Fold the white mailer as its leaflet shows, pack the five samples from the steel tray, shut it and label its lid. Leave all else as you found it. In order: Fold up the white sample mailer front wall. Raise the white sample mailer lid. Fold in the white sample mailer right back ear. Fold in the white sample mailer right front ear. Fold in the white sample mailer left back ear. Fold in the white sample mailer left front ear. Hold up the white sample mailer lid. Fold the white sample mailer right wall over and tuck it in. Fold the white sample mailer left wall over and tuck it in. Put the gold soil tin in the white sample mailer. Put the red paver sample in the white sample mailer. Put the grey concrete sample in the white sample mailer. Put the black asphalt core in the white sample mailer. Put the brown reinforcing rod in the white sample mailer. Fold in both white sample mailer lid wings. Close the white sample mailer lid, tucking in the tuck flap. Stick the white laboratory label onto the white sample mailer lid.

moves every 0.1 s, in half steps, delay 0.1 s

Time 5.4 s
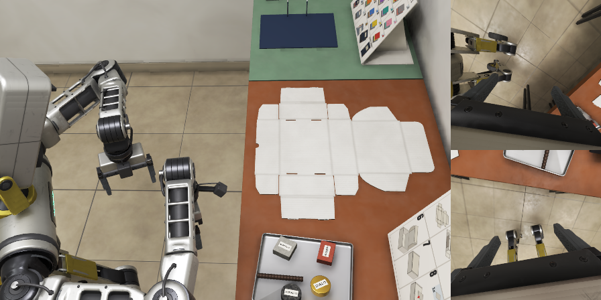C547 R460760427500600500534500406110e464717359 L416759461500600500594500534110e393720529

B500500573
R499500501 B500500575
B500500576
B500500575
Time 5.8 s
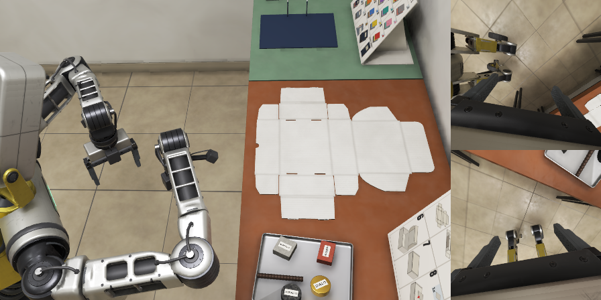C547 R453760453500600500556500417110e473717384 L402759474500600500583500556110e366720534

B500500572
B500500566
B500500559
B500500550
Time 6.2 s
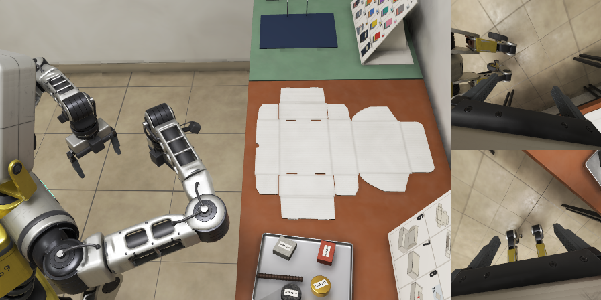C547 R444760469500600500570500429110e476717408 L390759481500600500571500570110e341720533

R501500499 B500500539
B500500527
B500500515
R501500499 L503500500 B502500505
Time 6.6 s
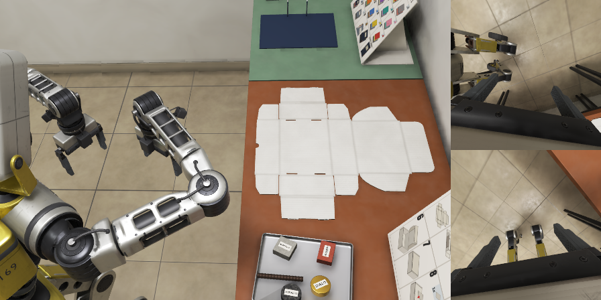C547 R437760478500600500578500437110e476717419 L383759484500600500563500578110e330720530

B507500500
B516500500
B526500500
B535500500
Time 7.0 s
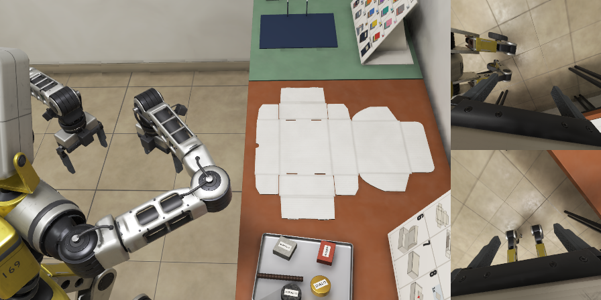C547 R440760481500600500578500437110e480717423 L386759487500600500563500578110e334720535

B542500500
L500500500 B549500500
B555500500
B560500500
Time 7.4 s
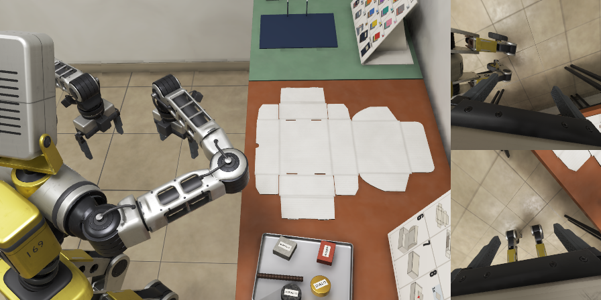C547 R454760499500600500578500437110e493717439 L400759505500600500563500578110e347720552

B564500500
B567500500
B569500501
B570500501
